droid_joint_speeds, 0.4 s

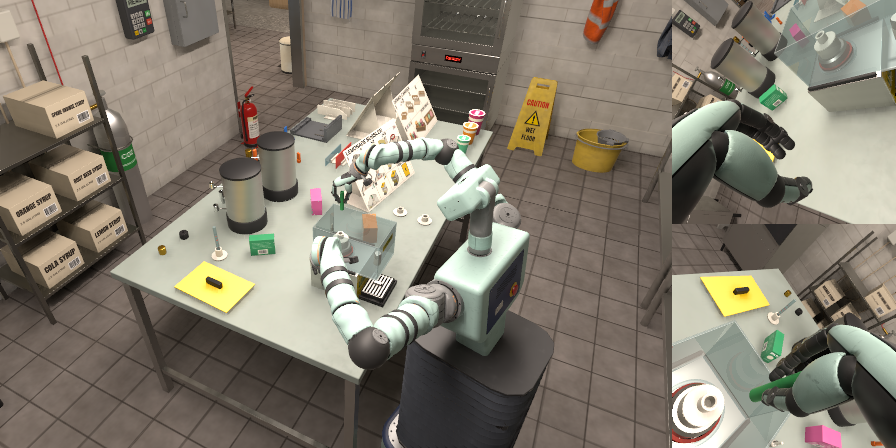R joints 120 45 -79 85 116 -82 67, 546 12 355, -2 0 -100, 89 46 -2, 6, tips 13 30 105, 17 50 105, 3 49 105. L joints 81 118 -51 128 137 -70 25, 381 314 321, 0 0 -100, -86 50 0, 30, tips 12 -18 104, 18 -61 105, 3 -61 105. Torso joints 232. Base. Camera -314 1077 1314, 51 -61 -61, -77 -64 0

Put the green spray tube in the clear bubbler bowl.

[-0.21, -0.12, -0.11, 0.19, -0.41, 0.25, 0.22, 1.00, 0.000, 0.003, -0.001, 0.001, -0.003, 0.000, 0.001, -0.002, -0.002, 0.00, 0.00, 0.00, 0.00, 0.00, 0.00, 0.00, 0.63, 0.000, 0.000, 0.000, 0.000, 0.000, 0.000, 0.000, 0.000, 0.000, 0.000, 0.000, 0.000, 0.000]
